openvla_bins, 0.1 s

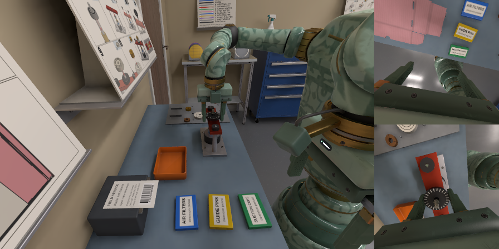R 94 -25 648, 4 85 53, 100 -3 -2, 53. L 194 113 268, 5 85 53, -1 -53 85, 110. Base. Camera 434, -4 -85 -53

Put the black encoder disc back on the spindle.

128 128 128 128 128 128 155 128 128 128 128 128 128 255 128 128 128
